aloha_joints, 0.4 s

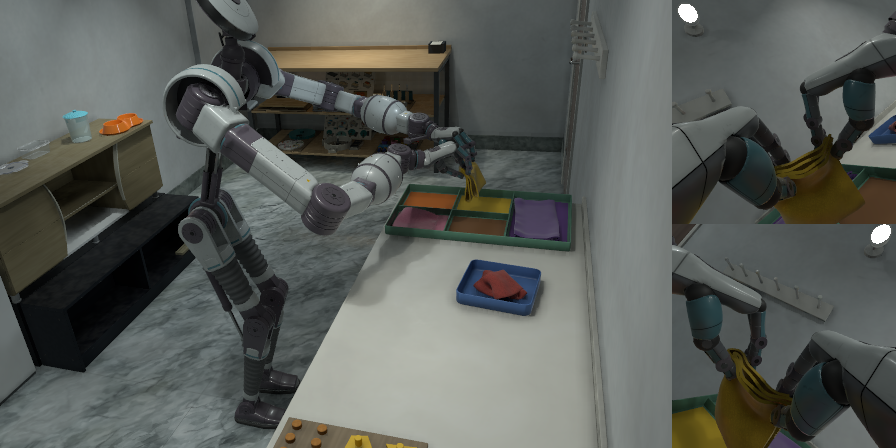R joints 71 20 -79 97 -21 -55 82, 796 167 199, 66 23 -71, 67 23 70, 5, tips 22 36 153, 30 62 155, 5 61 155. L joints 56 59 -55 95 -31 5 96, 803 258 201, 58 -41 -71, -58 41 -71, 6, tips 22 -42 154, 30 -69 155, 6 -68 156. Torso joints 530. Base. Camera 803 -1849 1024, -21 87 -45, 98 19 -7
[0.976, 1.027, -0.969, 1.662, -0.547, 0.083, 1.684, 0.05, 0.022, -0.042, 0.154, 0.030, -0.069, 0.155, 0.006, -0.068, 0.156, 1.235, 0.353, -1.384, 1.685, -0.366, -0.952, 1.437, 0.04, 0.022, 0.036, 0.153, 0.030, 0.062, 0.155, 0.005, 0.061, 0.155, 0.530, 0.000, 0.000, 0.000]

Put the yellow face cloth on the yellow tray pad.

[1.042, 0.909, -0.937, 1.412, -0.598, 0.235, 1.693, 0.00, 0.025, -0.076, 0.140, 0.029, -0.047, 0.146, 0.007, -0.054, 0.149, 1.277, 0.242, -1.373, 1.437, -0.368, -0.820, 1.470, 0.00, 0.025, 0.068, 0.142, 0.028, 0.040, 0.144, 0.007, 0.051, 0.149, 0.531, 0.000, 0.000, 0.000]
